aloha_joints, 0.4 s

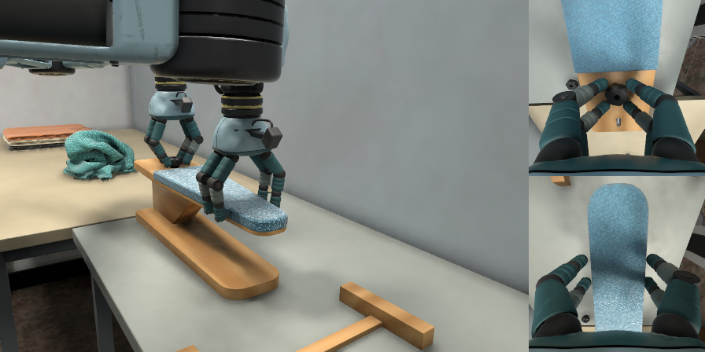R joints 87 11 -92 86 -93 87 62, 453 29 911, 0 0 -100, -97 -22 0, 77, tips 19 -46 131, 19 47 131, -19 47 131, -19 -47 131. L joints 68 75 -68 124 -94 94 -122, 390 290 933, 0 0 -100, -99 -17 0, 22, tips 18 19 132, 19 -19 131, -19 -18 131, -19 17 131. Torso joints 673. Base. Camera 269 -561 1115, 34 91 -25, 94 -34 1
[1.187, 1.311, -1.180, 2.169, -1.645, 1.642, -2.133, 0.20, 0.018, 0.019, 0.132, 0.019, -0.019, 0.131, -0.019, -0.018, 0.131, -0.019, 0.017, 0.131, 1.526, 0.185, -1.606, 1.494, -1.616, 1.520, 1.084, 0.69, 0.019, -0.046, 0.131, 0.019, 0.047, 0.131, -0.019, 0.047, 0.131, -0.019, -0.047, 0.131, 0.673, 0.000, 0.000, 0.000]

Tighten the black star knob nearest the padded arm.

[1.201, 1.307, -1.161, 2.169, -1.624, 1.668, -1.970, 0.28, 0.019, 0.023, 0.131, 0.019, -0.024, 0.131, -0.019, -0.024, 0.131, -0.019, 0.023, 0.131, 1.526, 0.185, -1.606, 1.494, -1.616, 1.520, 1.084, 0.70, 0.019, -0.046, 0.131, 0.019, 0.047, 0.131, -0.019, 0.047, 0.131, -0.019, -0.047, 0.131, 0.673, 0.000, 0.000, 0.000]
